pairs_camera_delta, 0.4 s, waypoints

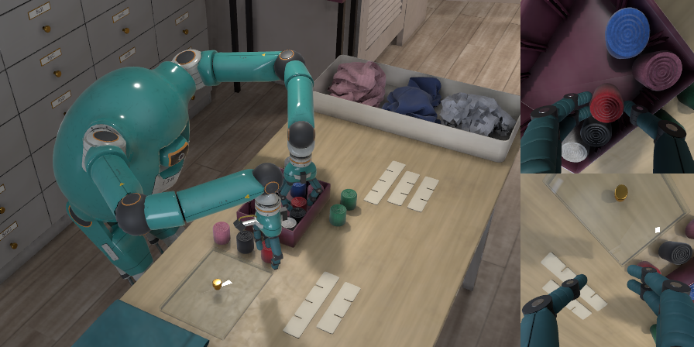R 22 196 1604, 3 79 62, -35 -57 74, 56, tips 0 -37 146, 12 36 147, -12 36 146. L 111 82 1858, 1 79 62, 98 -12 13, 42, tips 0 30 146, 12 -29 147, -12 -29 146. Base. Camera 1262, -2 -79 -62

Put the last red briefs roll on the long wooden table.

R: position x=+1 y=+0 z=+2 thumb thumb_x=+0 thumb_y=+0 thumb_z=+0 index index_x=+0 index_y=+0 index_z=+0 middle middle_x=+0 middle_y=+0 middle_z=+0 | L: position x=+0 y=-1 z=-1 grip=-17 thumb thumb_x=+0 thumb_y=-12 thumb_z=-3 index index_x=+0 index_y=+9 index_z=-2 middle middle_x=+0 middle_y=+9 middle_z=-2 | base forward=+0 left=+0 turn_left=+0.0
